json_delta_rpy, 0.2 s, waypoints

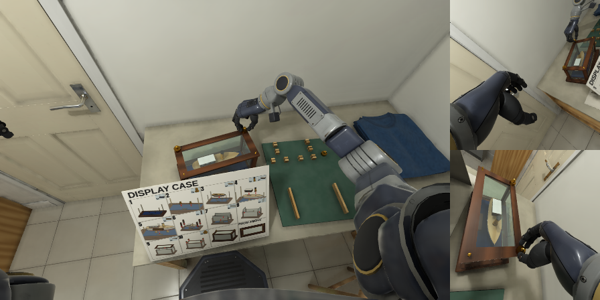R 582 -160 982, 0 -1 -100, 35 94 0, 15, tips 15 32 124, 24 62 126, 6 62 125, -9 40 66, -21 39 60. L 377 412 1259, 18 -11 -98, -85 49 -21, 66, tips 15 -6 125, 21 -87 125, 4 -87 125, -12 -88 122, -27 -89 109. Base. Head -9 56. Camera 103 -10 1577, 54 -8 -83, -15 -99 0

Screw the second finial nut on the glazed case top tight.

{"right": {"position": {"x": 0.0, "y": 0.8, "z": -7.9}, "rotation": {"roll": 0.2, "pitch": -0.1, "yaw": -2.8}, "grip": 0.11, "thumb": {"thumb_x": 0.5, "thumb_y": 4.6, "thumb_z": -1.0}, "index": {"index_x": -1.0, "index_y": -3.0, "index_z": -1.0}, "middle": {"middle_x": 0.5, "middle_y": -0.9, "middle_z": 0.2}, "ring": {"ring_x": 0.0, "ring_y": -0.1, "ring_z": 0.0}, "little": {"little_x": 0.2, "little_y": 0.2, "little_z": -0.7}}, "left": {"position": {"x": -0.1, "y": 0.7, "z": -0.3}, "thumb": {"thumb_x": 0.1, "thumb_y": 0.0, "thumb_z": 0.0}, "index": {"index_x": 0.0, "index_y": 0.2, "index_z": 0.0}, "middle": {"middle_x": 0.0, "middle_y": -0.3, "middle_z": 0.0}, "ring": {"ring_x": 0.3, "ring_y": -0.4, "ring_z": 0.0}, "little": {"little_x": -0.3, "little_y": -1.0, "little_z": -0.3}}}
